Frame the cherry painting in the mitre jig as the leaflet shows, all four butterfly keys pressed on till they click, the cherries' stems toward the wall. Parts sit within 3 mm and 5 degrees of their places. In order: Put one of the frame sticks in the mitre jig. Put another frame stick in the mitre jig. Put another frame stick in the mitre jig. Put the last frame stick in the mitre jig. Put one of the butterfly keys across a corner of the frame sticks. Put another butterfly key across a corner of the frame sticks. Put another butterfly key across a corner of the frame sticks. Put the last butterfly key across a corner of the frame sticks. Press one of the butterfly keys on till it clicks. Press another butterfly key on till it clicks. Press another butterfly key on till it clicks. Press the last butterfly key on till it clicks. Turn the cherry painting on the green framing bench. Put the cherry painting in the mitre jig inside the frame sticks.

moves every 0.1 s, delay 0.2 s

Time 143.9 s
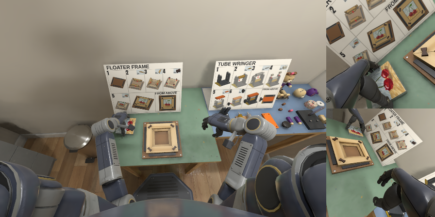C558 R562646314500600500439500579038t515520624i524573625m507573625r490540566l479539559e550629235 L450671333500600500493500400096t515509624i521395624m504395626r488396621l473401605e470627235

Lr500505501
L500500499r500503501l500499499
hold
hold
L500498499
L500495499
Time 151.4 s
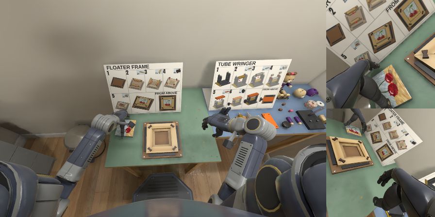C558 R562646313500600500439501579038t515520624i524573625m507573625r490540566l479539559e551629234 L450668333499600497493497400096t515522618i521392623m504385620r487385617l473391599e417622238

Lt500500499i501495496l499497497
hold
L500500499t500499500
L501501496501501501500e496497498
L501504493t500499501i500500501m500501501r500501500e491494497
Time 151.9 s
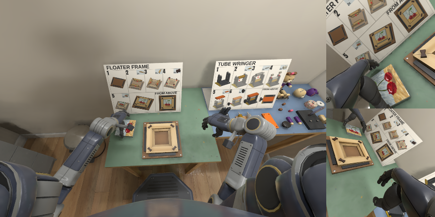C558 R562646314500600499439501579038t515520624i524573625m507573625r490540566l479539559e550629234 L450668332500600500493500400096t515522618i521387620m504385620r487384617l472391599e414620235

L500506493501501500500t500496501i500501500m500501500
L499508495t500499501i500501501m500502501r500503501l499499499e491494500
L500506498t500497501i500502501
L501504499t500493503i500504502m500502501r500502501
Lt500499500i500501500m500499500
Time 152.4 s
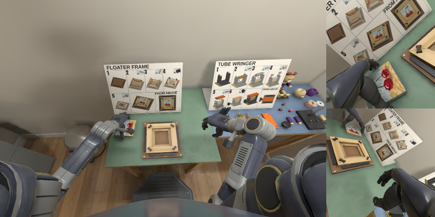C558 R562646314500600500439501579038t515520624i524573625m507573625r490540566l479539559e550629235 L450671330500600501491501400096t515519619i521386619m504386621r487386617l472392599e410618234

Lt500495502i500502501m500501501
Lt500502499i500499499m501500500
Lt500496501i500502501m500502500
L500500500t500502500i500500501m500503502r500501501l500502502
Lt500494504i500508505m500511504r500509504l500506504
L500500499t500493503i500510504m500511503r500511503
Lt500490503i500513503m500511502r500511502l500507504
